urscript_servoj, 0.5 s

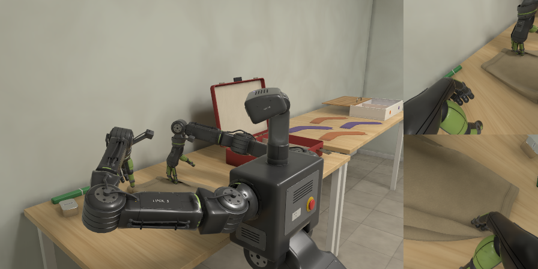R joints 90 12 -72 47 82 -99 -46, 592 -135 49, -9 -50 -86, 16 85 -50, 96, tips 15 -12 123, 21 106 124, 4 107 125, -13 106 121, -28 104 102. L joints 116 65 -92 109 94 -71 38, 478 240 164, -4 -17 -98, -98 21 1, 46, tips 15 -16 124, 21 -77 125, 4 -78 125, -13 -78 122, -27 -80 109. Torso joints 222. Base. Camera -467 836 628, 67 -69 -26, -72 -69 -2
servoj([1.5738, 0.2171, -1.2493, 0.8123, 1.4333, -1.7194, -0.8042]) # right
rq_move(0) # right
set_thumb([0.015, -0.012, 0.123]) # right
set_index([0.021, 0.106, 0.124]) # right
set_middle([0.004, 0.107, 0.125]) # right
set_ring([-0.013, 0.106, 0.121]) # right
set_little([-0.028, 0.104, 0.102]) # right
servoj([2.0205, 1.1279, -1.6041, 1.8980, 1.6433, -1.2398, 0.6714]) # left
rq_move(132) # left
set_thumb([0.015, -0.016, 0.124]) # left
set_index([0.021, -0.077, 0.125]) # left
set_middle([0.004, -0.078, 0.125]) # left
set_ring([-0.013, -0.078, 0.122]) # left
set_little([-0.027, -0.080, 0.109]) # left
set_torso([0.222])
set_base([0.000, 0.000, 0.0000])

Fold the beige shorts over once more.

servoj([1.5384, 0.3559, -1.2253, 1.0166, 1.4463, -1.7478, -0.7431]) # right
rq_move(1) # right
set_middle([0.004, 0.107, 0.126]) # right
set_ring([-0.013, 0.106, 0.122]) # right
set_little([-0.028, 0.105, 0.102]) # right
set_index([0.021, -0.078, 0.125]) # left
set_middle([0.004, -0.078, 0.126]) # left
set_base([0.000, 0.000, -0.0005])
